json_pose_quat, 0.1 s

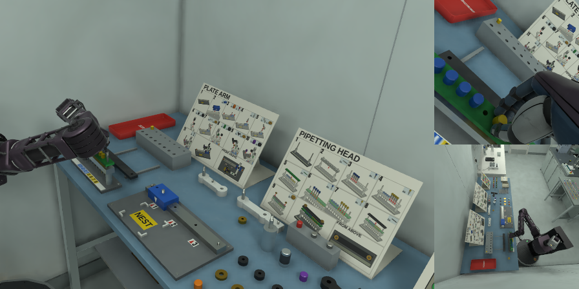R 379 -209 115, 0 0 -100, 98 -22 0, 8, tips 13 27 105, 20 47 106, 6 48 106, -8 34 53, -18 33 48. Base. Camera -433 -1224 800, 75 48 -45, 56 -82 7
{"arm": {"position": [0.379, -0.209, 0.115], "rotation": [0.001, -0.781, -0.624, -0.001], "gripper": 0.008, "thumb": [0.013, 0.027, 0.105], "index": [0.020, 0.047, 0.106], "middle": [0.006, 0.048, 0.106], "ring": [-0.008, 0.034, 0.053], "little": [-0.018, 0.033, 0.048]}, "base": [0.000, 0.000, 0.000]}

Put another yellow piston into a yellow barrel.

{"arm": {"position": [0.382, -0.209, 0.126], "gripper": 0.010, "thumb": [0.013, 0.025, 0.105], "index": [0.020, 0.049, 0.106], "middle": [0.006, 0.050, 0.106]}}
